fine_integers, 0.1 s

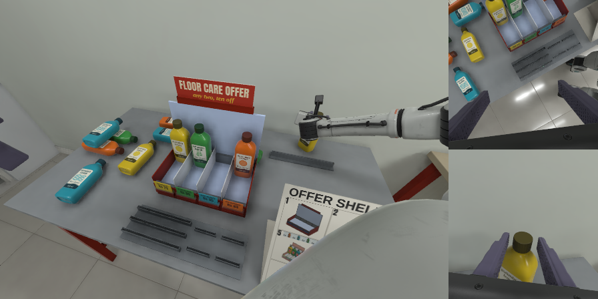R 499 -715 183, 42 -85 -32, -90 -44 1, 52. L 469 140 438, 10 -24 -97, -92 -38 0, 128. Base. Head -30 43. Camera 142 -41 593, 63 -37 -68, -50 -87 0
49891,-71505,18338,18278,-11258,12984,5230,46917,13951,43773,24780,-16526,3271,12800,0,0,0,-5242,7520

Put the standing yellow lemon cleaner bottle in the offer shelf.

49908,-71555,18347,19881,-11590,12059,5230,46909,13953,43779,24786,-16527,3274,12800,1,4,1,-5253,7517
